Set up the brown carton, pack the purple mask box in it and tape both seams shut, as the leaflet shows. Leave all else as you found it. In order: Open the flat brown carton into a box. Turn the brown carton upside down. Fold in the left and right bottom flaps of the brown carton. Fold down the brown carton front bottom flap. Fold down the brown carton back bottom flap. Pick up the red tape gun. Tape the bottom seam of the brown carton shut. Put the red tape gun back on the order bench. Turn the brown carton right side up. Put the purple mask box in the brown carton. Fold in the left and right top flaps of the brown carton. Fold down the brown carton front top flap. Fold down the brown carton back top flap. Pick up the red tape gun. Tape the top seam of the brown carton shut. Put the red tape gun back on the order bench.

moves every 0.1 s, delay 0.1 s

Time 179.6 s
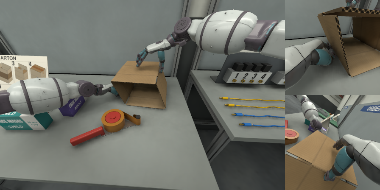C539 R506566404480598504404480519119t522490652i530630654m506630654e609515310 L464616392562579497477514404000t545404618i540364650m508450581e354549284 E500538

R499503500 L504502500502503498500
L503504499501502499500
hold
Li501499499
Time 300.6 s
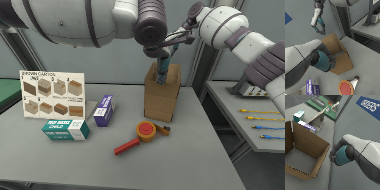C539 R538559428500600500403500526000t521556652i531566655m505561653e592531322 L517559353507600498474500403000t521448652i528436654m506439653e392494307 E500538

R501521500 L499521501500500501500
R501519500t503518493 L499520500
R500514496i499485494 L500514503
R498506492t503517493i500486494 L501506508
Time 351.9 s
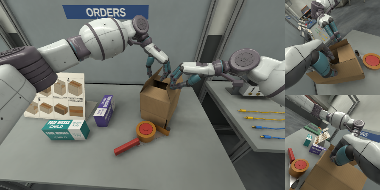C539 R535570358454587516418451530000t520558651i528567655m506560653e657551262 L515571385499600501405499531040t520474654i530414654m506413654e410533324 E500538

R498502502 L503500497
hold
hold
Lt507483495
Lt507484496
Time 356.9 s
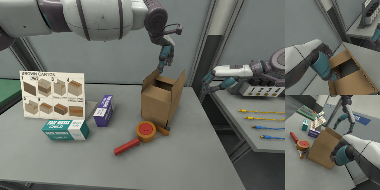C539 R574575356474595516419469550000t519559650i527568655m506562653e666543240 L524556385502600501449502414079t521492653i530392654m506392654e404501316 E500538

Rt507518493i502494498m500495497 L500499500
Rt528527488i503517503m499514506
Rt547537478i503562497m498556510
Rt554545464i506590476m495604490
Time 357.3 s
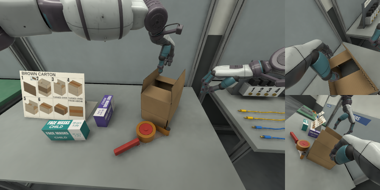C539 R573575356474595516419469550000t531569648i531582658m505569657e666543240 L524556385501600501449502414079t521492653i530392654m506392654e404501316 E500538

Rt533543456i507584461m502606469
Rt511535459m503569465
Rt499521475
Rt493511489m501510490
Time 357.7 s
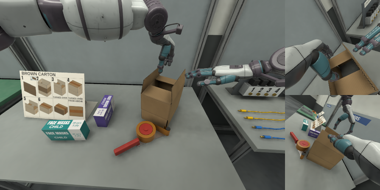C539 R573575356474595516419469550037t579622597i537675622m505683632e666543240 L524556385501600501449502414079t521492653i530392654m506392654e404501316 E500538

Rt494504498
R497501502501500501500t496501501i500501499 L499508500e500500500
R492503505502500502500t499500500 L498521501
R488504508503499504500t500500499 L497530502
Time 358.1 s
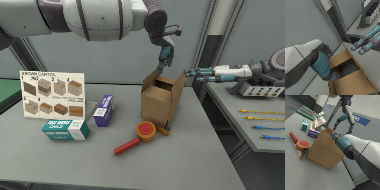C539 R573575357473595517419468549035t572628592i538677619m506690626e666543240 L524558386501600501449502414079t521492653i530392654m506392654e404501316 E500538

R486505510503499505500t500501499 L497534503
R486505509502500505500 L498531502e499512503
R487505508503500504500 L499527500
R489504507503500504500 L500523499
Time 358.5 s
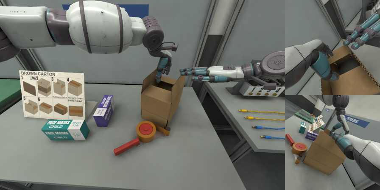C539 R567577360467592520421461548035t573628591i538677619m506690626e665545243 L523571386501600501449501414079t521492653i530392654m506392654e403506316 E500538

R491505506502500504500t501499500 L501522499
R493506505 L500521500
R496507503501500501500t499500500 L500517501e502505502
R498507502 L500513501
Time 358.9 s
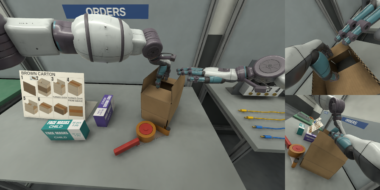C539 R563578363463590522423457547035t573628591i538677619m506690626e664548246 L523579386501600501449502414079t521492653i530392654m506392654e403511318 E500538

R499507500 L501511499
R499505500 L500510499
hold
R499501501
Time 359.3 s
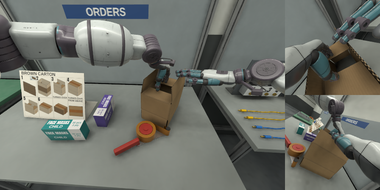C539 R562581363463590522423457546035t572628591i538677619m506690626e664549246 L523584386501600501449502414079t522492653i530392654m506392654e403513319 E500538

hold
R500500500
R500501500
R500503500e500497500
R500505500 Lt499500501m499500501
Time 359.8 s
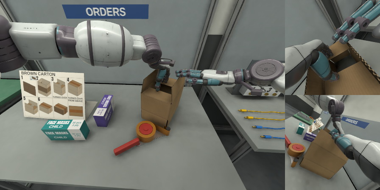C539 R562581363463590522423457546035t572628591i538677619m506690626e663549246 L523584386501600501449502414079t522492653i530392654m506392654e403513319 E500538

R499505501
R498506501
R497505502
R497504502 Lt500502499i500501500
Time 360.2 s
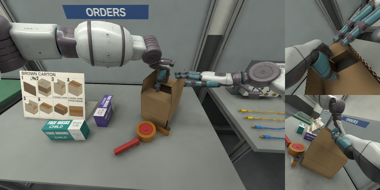C539 R562584364463590522423456546035t572628591i538678619m506690626e663549247 L523585386501600501449502414079t521492654i530392654m505392655e403513319 E500538

R496503503i500499501 Lt500498499i500503500m501502499
R495503503i500498502 Lt501494500i500506500m501503499
R495503503 Lt501492500
R495503503i500498502 Lt500495500i500501500m500501500
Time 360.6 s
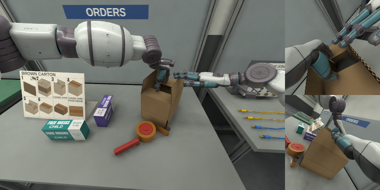C539 R560585365462590522423456546035t572628591i538678618m506690626e663550248 L523585386501600501449502414075t521490653i530395654m506394654e403513319 E500538

R495503503i500498503 Lt500499500i500498500m500499500
R495503503 Lt500502500i500497500
R495504504 Lt500503500i500497500m500498500
R495504504 Lt500504500
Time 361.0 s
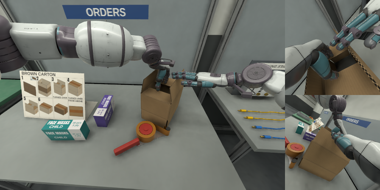C539 R558586366462590523423456546036t572628591i538678618m506690626e662551250 L523585386501600501449502414070t522486653i530396654m506394654e403513319 E500538

R495505503 Li500498500
R495505503i499497504 Lt500503500
R495506503
R495506503
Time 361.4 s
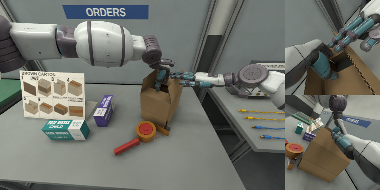C539 R556586367461589523423455546036t572628591i538679618m506690626e661552252 L523585386501600501449502414075t521489653i530394654m506393654e403513319 E500538

R495506503i499496505
R495507503i499495505m501500500
R495507503498500497500 Lt500501500
R495507503i500495505
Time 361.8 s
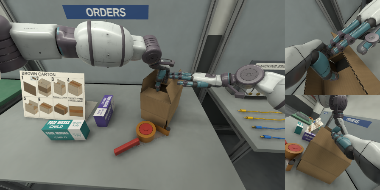C539 R554587368461589523423455546036t572628591i538679618m506690625e660553254 L523585386501600501449502414076t521490653i530393654m506393654e403513319 E500538

R496507503498500497500
R497507503498500496500i500495506m500499501
R497507503
R497508502
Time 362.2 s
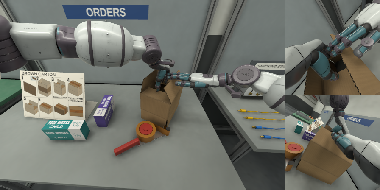C539 R553589369462590522423456546036t572628591i538678618m506690625e659553256 L523585386501600501449502414077t521490653i530393654m506393654e403513319 E500538

R497508502498500496500
R498508501
R499508501498500496500i499494507
R499509501m500499501
